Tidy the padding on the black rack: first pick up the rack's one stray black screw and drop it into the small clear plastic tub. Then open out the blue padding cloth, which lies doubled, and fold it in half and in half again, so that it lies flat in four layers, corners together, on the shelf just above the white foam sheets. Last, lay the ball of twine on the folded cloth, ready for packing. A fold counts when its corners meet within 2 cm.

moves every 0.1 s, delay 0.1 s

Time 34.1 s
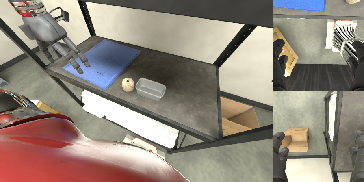C554 R643563298500600500409500542126t518426647i518574647m482574647r482426647e641516217 L435556328500600500591500458126t518574647i518426647m482426647r482574647e366534302 E525554

R500499499 L500499499
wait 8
R499499499500499500500 L499500500500500499500
R498505492500496500500t500502501i500497501m500497501r500503501 L495507501501498496500t500496500i500504500m500504500r500496500
R497511485499492499500t500508503i500488504m500488504r500512504 L490515501503495492500t500496501i500507502m500507502r500493502e493537482
R496516478499489499500t500503500i500497500m500497500r500503500 L486522501504492488500t500484505i500524506m500524506r500476506e491549469
R495519473499486499500t500503499i500498499m500498499r500502499 L484528501504491486500t500499500i500501500m500501500r500499500e492554458
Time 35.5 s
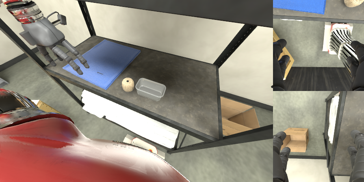C555 R642567292501600499405501532119t518431649i518567649m482567649r482433649e642519211 L432562329511599503593491464118t518568648i518434649m482434649r482566649e364548295 E525554

R495521472498486499500i500501498m500501498r500499498 L484529501505491486500t500498499i500500498m500500498r500500498e495550451
R496521472498486499500t500502499i500499499m500499499r500501499 L483529502505491486500t500500497i500497496m500497496r500504496e498544446
R495521473498485499500t500504499i500497499m500497499r500503499 L483529502505491486500t500493499i500504498m500504498r500496498e500534441
R495522472498485499500t500505499i500497499m500497499r500503499 L483530502505490486500t500490499i500508499m500508499r500491499e504529439
R495523470498485499500t500504500i500496500m500496500r500504500 L484530505505489487500t500489499i500510499m500510499r500489499e509529445
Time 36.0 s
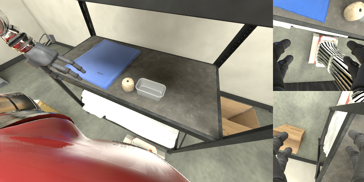C554 R639580277504600496400504505114t518435646i518565647m482565647r482435647e642526198 L423579330536592515592468479104t518560647i518440647m482440647r482560647e363570266 E525554

R495524469498484499500t500505500i500495500m500495500r500505500 L486530509505488488500t500492500i500511500m500511500r500489500e514530457
R495525469498483499500t500503500i500495500m500495500r500505500 L489531514504486490500t500494500i500511500m500511500r500489500e516526470
R494527467498482499500t500504500i500494500m500494500r500506500 L493531519502484493500t500495500i500511497m500511497r500489497e513521479
R494526467498482499500t500505500i500495500m500495500r500505500 L496528522501483496500t500495500i500512493m500512493r500488493
R495527466497482499500t500508500i500494500m500494500r500506500 L497528525501482497500t500494500i500512489m500512489r500489489
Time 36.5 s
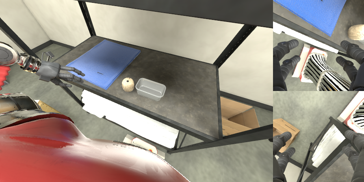C554 R636594260507600495404506473100t518441646i518558647m482558647r482442647e639534182 L419595339544584531589454501075t518549647i518458644m482458644r482542644e370582251 E525554

R495526467497483499500t500509500i500495500m500495500r500505500 L498528526501482497500t500492496i500511487m500511487r500490487
R494526467498483499500t500508500i500494500m500494500r500506500 L499527526500482498500t500491492i500509490m500509490r500491490
R494525467498483499500t500507500i500495500m500495500r500505500 L500523525499482499500t500491490i500503495m500503495r500496495
R494526466498482499500t500506500i500494500m500494500r500506500 L503519525497482500500t500491488i500503498m500503498r500496498
R495525469498484499500t500505500i500495500m500495500r500505500e482511471 L507512524494483501500t500491491i500504500m500504500r500496500
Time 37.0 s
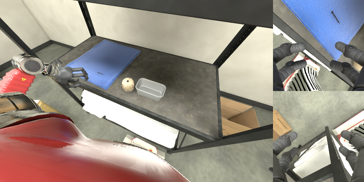C554 R633609242511599494418506443080t518454646i518550647m482550647r482450647e631540165 L418609353534584542582452530049t518535636i518470631m482470631r482530631e373587256 E525554

R496522473498486499500t500505500i500495500m500495500r500505500 L510504521491485503500t500491495i500505500m500505500r500495500
R496521474498486499500t500505500i500495500m500495500r500505500 L512501520489486504500i500504499m500504499r500496499
R495521474498486499500t500505500i500495500m500495500r500505500 L512499519489486504500t500498502i500511496m500511496r500489496
R495520474498486499500t500504500i500495500m500495500r500505500 L512498518489486504500t500506501i500501500m500501500r500499500
R496520474498486499500t500504500i500495500m500495500r500505500 L513498517489487503500t500503499i500501501m500501501r500499501
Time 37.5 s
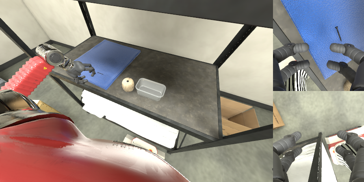C554 R631621228515599494436505424066t518461646i518543647m482543647r482457647e622542152 L424611364518593532573465559033t518528633i518479629m482479629r482521629e370579279 E525554

R496520474499486499500t500504500i500495500m500495500r500505500e480501479 L513499518488487503500t500498498
R496519475499487499500t500505500i500495500m500495500r500505500 L512499517488488503500i500500501m500500501r500500501
R496516478499489499500t500505500i500495500m500495500r500505500 L510498516490489503500t500493499e503468540
R497513483499491499500i500495500m500495500r500505500 L508499512493491503500t500499499i500504499m500504499r500496499e504473530
R497512484499492500500t500503500i500495500m500495500r500505500 L507499511493492502500t500498500i500501500m500501500r500499500e507481526
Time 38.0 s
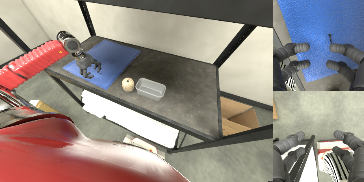C554 R629631216518598495455504411053t518467646i518536647m482536647r482464647e613541143 L429611372507598516559483579031t518525630i518478631m482478631r482522631e371563301 E525554

R497513482499491500500t500504500i500495500m500495500r500505500 L506499512493491502500t500499500i500502499m500502499r500498499e515502524
R497515480499490499500t500503500i500495500m500495500r500505500 L508499514492490502500t500496499i500504498m500504498r500496498e525520525
R497514480499490499500t500503500i500495500m500495500r500505500 L510500513491490502500t500497500i500500501m500500501r500500501e527522524
R498512484499491499500t500506499i500491498m500491498r500509498 L509499511493492502500t500499500i500502500m500502500r500498500e523512521
R498508488499494500500t500513497i500482495m500482495r500518495 L506499508495495502500t500499501i500498501m500498501r500502501e515505514
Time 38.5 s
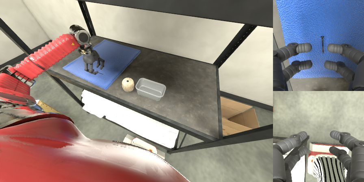C554 R628638207520598497471503404040t518472646i518528646m482528646r482472646e608538138 L433612378501600502545498589026t518522630i518480630m482480630r482520630e382568314 E525554

Rt500500501i500499500m500499500r500501500
hold
R500499500t500493502
hold
hold
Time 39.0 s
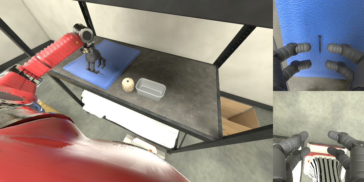C554 R627640205519598497473502404038t518473647i518527646m482527646r482473646e607538138 L434612379500600500544500590026t518521631i518479630m482479630r482521630e384569316 E525554

hold
R500498500 L500498500
hold
hold
hold
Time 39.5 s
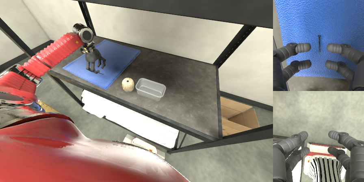C554 R627639205519598497473502404039t518472647i518527646m482527646r482473646e607538138 L434612379500600500544500590026t518521631i518479631m482479631r482521630e384569316 E525554

L501507500500498500500t500499500i500501500m500501500r500499500e498498500
L502515501500497500500t500496498i500505498m500505498r500495498e498497500
L502517501500497500500t500498500i500501500m500501500r500499500e499500499
L502514501500498500500t500498499i500502499m500502499r500498499
R500499500 L502509500t500495498i500508497m500508497r500492497
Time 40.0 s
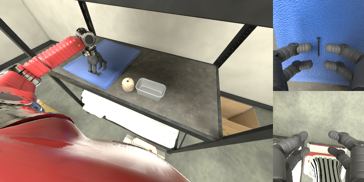C554 R627639205519598497473502404039t518472647i518527646m482527646r482473646e607538138 L435618380500600500540500591021t518519630i518481630m482481630r482519630e384568316 E525554

L501503500500499500500t500501500i500500501m500500501r500500501
Lt500497499i500505498m500505498r500495498
Lt500502502i500497502m500497502r500503502
hold
L499500499i500497502m500497502r500503502
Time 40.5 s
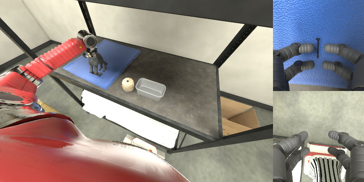C554 R627639205519598497473502404039t518472647i518527646m482527646r482473646e607538138 L435619380500600500540500592017t518517630i518484630m482484630r482516630e384569316 E525554

L499502499
L500503500
L500503500
L500503500
L500503500
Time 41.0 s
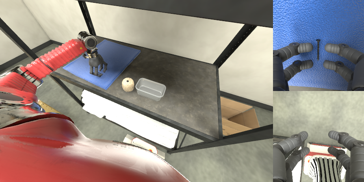C554 R627639205519598497473502404039t518472647i518527646m482527646r482473646e607538138 L435621379500600500540500592019t518518631i518483631m482483631r482517631e384569316 E525554

L500503500
L500503500
L500503499
L500503499
L500503500
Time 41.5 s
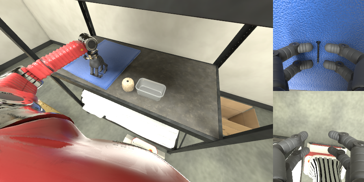C554 R627639205519598497473502404039t518472647i518527646m482527646r482473646e607538138 L435623379500600500540500592019t518518631i518483630m482483630r482517631e384570315 E525554

L500504500
L500499500
hold
L500499500
Li500499500m500499500r500501500
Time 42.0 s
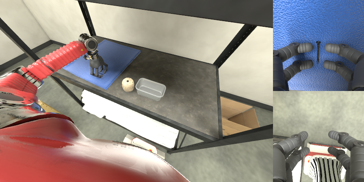C554 R627639205519598497473502404039t518472647i518527646m482527646r482473646e607538138 L435623380500600500540500592019t518518630i518483630m482483630r482517630e384570315 E525554

hold
Lr500501501
Li500499501m500499501
Lt500498501i500501501m500501501r500499501
Lt500495500i500504500m500504500r500496500
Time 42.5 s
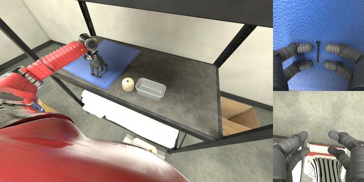C554 R627639205519598497473502404039t518472647i518527646m482527646r482473646e607538138 L435623380500600500540500592019t518518631i518482630m482482630r482517631e384570315 E525554

Lt500499500i500501500m500501500r500499500
L500500499t500498498i500504498m500504498r500496498
Lt500497498i500505497m500505497r500494497
Li500505498m500505498
hold
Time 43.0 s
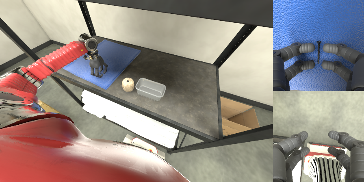C554 R627639205519598497473502404039t518472647i518527646m482527646r482473646e607538138 L435623379500600500540500592009t518513629i518488628m482488628r482512628e384570315 E525554

Li500502500m500502500
Lt500498500i500502500m500502500r500498500
hold
Lt500498500i500502500m500502500r500498500
L500498500t500498500i500502500m500502500r500498500
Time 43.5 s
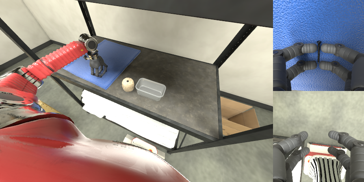C554 R627639205519598497473502404039t518472647i518527646m482527646r482473646e607538138 L435623379500600500540500592004t518511629i518490628m482490628r482509628e384570315 E525554

L500495500t500498500i500503500m500503500r500498500
L500491500t500498500r500498500
L499488500t500498500i500502500m500502500r500498500
L499487500t500498500i500502500m500502500r500497500
L500488500t500500501i500499502m500499502r500502502
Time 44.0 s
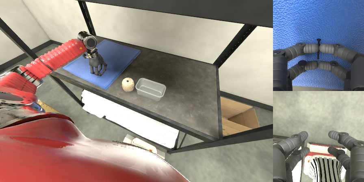C554 R627639205519598497473502404039t518472647i518527646m482527646r482473646e607538138 L435619380500600500540500592000t518508629i518493628m482493629r482507628e384569316 E525554

L500492500t500497501i500502502m500502502r500498502
Li500503502m500503502r500497502
L500499499t500499500i500501500m500501500r500499500
Lt500497498i500504497m500505497r500496497
L500499500t500497498i500504497m500504497r500496497
Lt500499499i500502499m500502498r500498499
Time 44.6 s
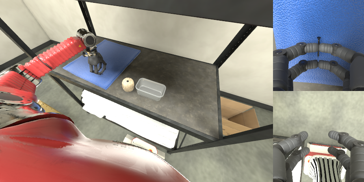C554 R627639205519598497473502404039t518472647i518527646m482527646r482473646e607538138 L435618380500600500540500592000t518506630i518494630m482494630r482506630e384568316 E525554

Lt500505500i500496500m500496500r500504500
Lt500509501i500491500m500491500r500509500
Lt500509501i500490500m500491500r500510500
hold
Lt500503500i500496501
hold
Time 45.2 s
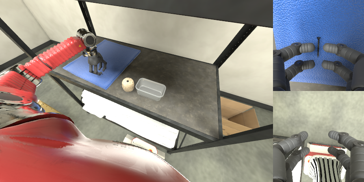C554 R627639205519598497473502404039t518472647i518527646m482527646r482473646e607538138 L435618380500600500540500592016t518516631i518484630m482485630r482516630e384568316 E525554

hold
hold
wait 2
L499501500
L499504500
L499505499
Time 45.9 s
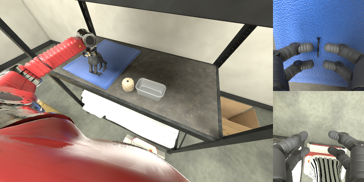C554 R627639205519598497473502404039t518472647i518527646m482527646r482473646e607538138 L435619380500600500540500592017t518517631i518483631m482484630r482517630e384568316 E525554

L499505499
L499505500
L499505500
L499505500
L499504500
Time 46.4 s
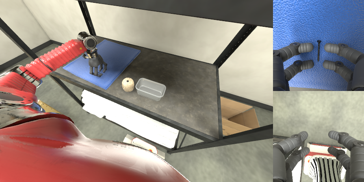C554 R627639205519598497473502404039t518472647i518527646m482527646r482473646e607538138 L434622380500600500540500592017t518517631i518483631m482484630r482517630e384569315 E525554

L500503500
L500503500
L500503500
L500504500
L500499500m500499501r500500501
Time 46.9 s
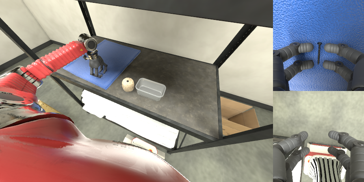C554 R627639205519598497473502404039t518472647i518527646m482527646r482473646e607538138 L434624380500600500540500592017t518517630i518483631m482484630r482516630e384570315 E525554

hold
hold
hold
hold
hold
Lt500499500i500501500m500501500r500499500
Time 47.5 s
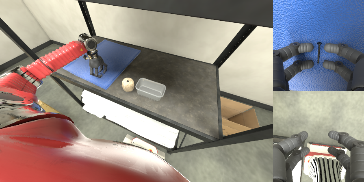C554 R627639205519598497473502404039t518472647i518527646m482527646r482473646e607538138 L434623380500600500540500592017t518517631i518483631m482484631r482516631e384570315 E525554

Lt500495500i500505500m500504500r500496500
Lm500505500r500495500
Li500505500m500505500r500495500
Lt500496500i500505500m500505500r500495500
Li500505500m500505500r500495500
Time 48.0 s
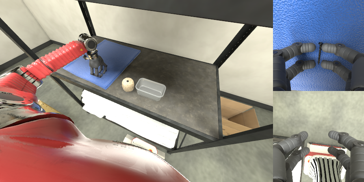C554 R627639205519598497473502404039t518472647i518527646m482527646r482473646e607538138 L434623380500600500540500592008t518512631i518488631m482488631r482512631e384570315 E525554

Lt500496500i500505500m500505500r500495500
L500501500t500496500i500506500m500505500r500495500
Lt500495499i500506499m500505499r500495499
L500500500t500497500i500502499m500505500r500494500
L500500500500501500500t500498498i500504497m500502498r500498498
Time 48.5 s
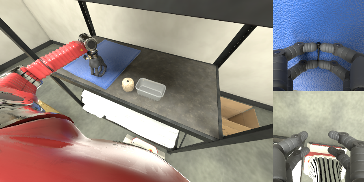C554 R627639205519598497473502404039t518472647i518527646m482527646r482473646e607538138 L434623380500600500540500592003t518509632i518490632m482493631r482507632e384570316 E525554

Lt500496497i500508496m500506497r500494497
Lt500495496i500509495m500507495r500493495
Lm500507496r500493496
Lt500496498
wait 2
L500496500
L500494499
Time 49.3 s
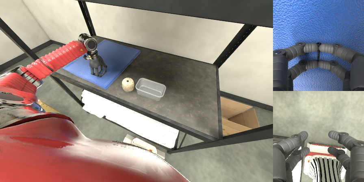C554 R627639205519598497473502404039t518472647i518527646m482527646r482473646e607538138 L434623380500600500540500592000t518508631i518492631m482493631r482507631e384569315 E525554

L499493499
L499492500
L500491500
L500491500
L500492500
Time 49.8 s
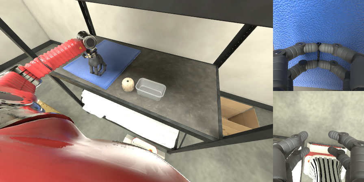C554 R627639205519598497473502404039t518472647i518527646m482527646r482473646e607538138 L434620380500600500540500592000t518508631i518492631m482493631r482507631e384568316 E525554

L500492500
hold
hold
hold
R500496500e507489505 L500496499
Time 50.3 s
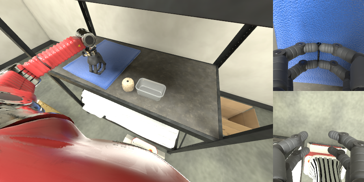C554 R627639205519598497473502404039t518472647i518527646m482527646r482473646e607538138 L434617380500600500540500592000t518508631i518492631m482493631r482507631e383567316 E525554

R500490500e519467515 L500490499e498485500
R500482500e525452522 L500481500e497473501
R500476500e522450521 L500475501e497469501
R500472500e516453518 L500472500e498469501
R499472500e512457515 L500472499e498471500
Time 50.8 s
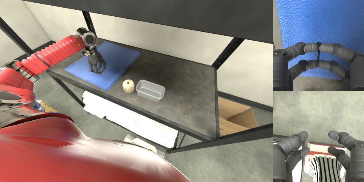C554 R628638207519598497473502404039t518472647i518527646m482527646r482473646e617523148 L435616381500600500540500591000t518508631i518492631m482493631r482507631e383562318 E525554

R499478500e510466513 L499477500e499475500
R500480500e510469514 L500480500e499476499
R500485499e512473516 L500486500e499478499
R500493499e511483514 Le499487499
Re505494507
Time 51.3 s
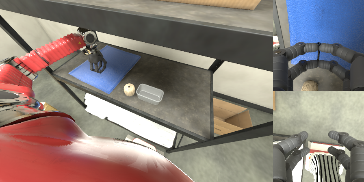C554 R628639208519598497473502404039t518472647i518527646m482527646r482473646e624518157 L435617382500600500540500592000t518508631i518492631m482493631r482507631e383561319 E525554

hold
hold
hold
L513497493501499499500
L527497486501499497500
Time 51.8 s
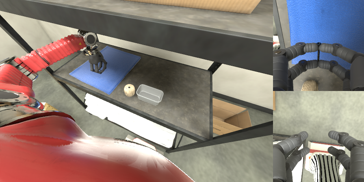C554 R628639208519598497473502404039t518472647i518527646m482527646r482473646e624518157 L436617382500600500540500592000t518508631i518492631m482493631r482507631e383562319 E525554

L538496480501500496500
L543495478500500496500
L546495477500499495500
L546495477501499495500
L546496476501499495500
